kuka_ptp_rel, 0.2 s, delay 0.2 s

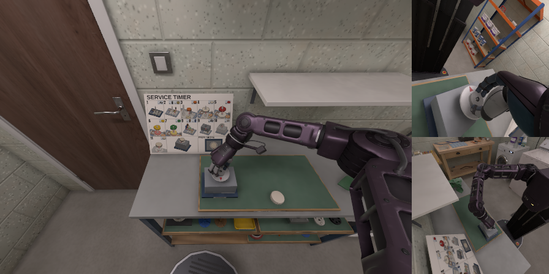R joints 92 23 -104 92 128 -65 -79, 414 28 124, 2 1 -100, -71 71 -1, 24, tips 12 23 104, 20 60 105, 5 60 104, -9 35 47, -18 35 43. Torso joints 705. Base. Camera 131 18 569, 69 17 -70, 23 -97 0

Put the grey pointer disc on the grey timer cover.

PTP_REL {A1 -0.63, A2 -0.20, A3 -0.12, A4 -0.41, A5 -0.40, A6 0.24, A7 -0.30}
GRIP(9.9)
